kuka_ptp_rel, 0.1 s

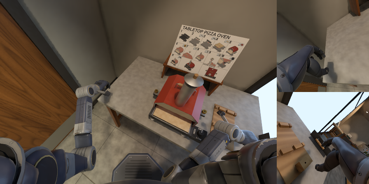R joints 88 -9 -37 105 -48 -59 48, 238 -554 137, -10 -32 -94, -2 -95 32, 72, tips 15 3 124, 24 90 125, 6 90 125, -10 41 66, -21 39 59. L joints 18 16 -9 87 19 -56 -22, 578 232 143, 21 -4 -98, -96 17 -21, 39, tips 15 -20 124, 24 -74 125, 6 -74 125, -10 -41 66, -21 -39 59. Torso joints 650. Base. Head 0 53. Camera 106 0 763, 60 0 -80, 0 -100 0

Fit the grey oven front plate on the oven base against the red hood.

R: PTP_REL {A1 -0.16, A2 3.55, A3 0.11, A4 -4.47, A5 -2.61, A6 -0.19, A7 5.60}
R: GRIP(72.0)
L: GRIP(39.2)
